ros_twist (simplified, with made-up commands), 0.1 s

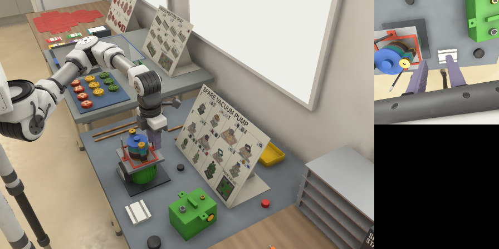R 595 -141 257, 0 0 -100, 11 -99 0, 33. Base. Camera 312 -935 953, 36 71 -60, 88 -48 -3

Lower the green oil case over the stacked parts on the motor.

twist: {linear: {x: 0.019, y: -0.057, z: -0.020}, angular: {x: 0.03, y: 0.03, z: 0.72}}
gripper: {position: 0.033}
cmd_vel: {linear: {x: 0.000, y: 0.000}, angular: {z: 0.00}}
